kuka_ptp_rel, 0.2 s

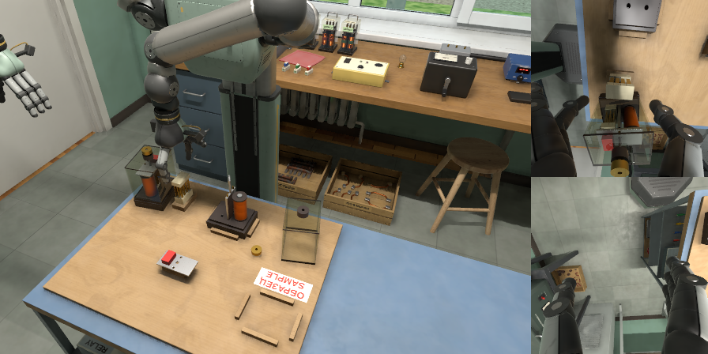R joints -28 133 25 104 -70 34 40, 495 -405 269, 0 0 -100, 0 100 0, 126, tips 0 -75 145, 23 74 147, 0 74 147, -23 74 147. L joints 115 16 -114 114 -65 16 6, 442 42 145, -1 0 -100, 100 1 -1, 89, tips 0 54 145, 23 -102 129, 0 -53 147, -23 -102 129. Torso joints 730. Base. Camera 1070 558 755, -71 -30 -64, -38 92 0

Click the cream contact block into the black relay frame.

L: PTP_REL {A1 -1.35, A2 0.16, A3 -0.80, A4 0.40, A5 0.73, A6 -2.39, A7 0.07}
L: GRIP(77.4)
L: SET_thumb({thumb_x 0.0, thumb_y -7.4, thumb_z 0.1})
L: SET_middle({middle_x 0.0, middle_y 7.4, middle_z 0.0})
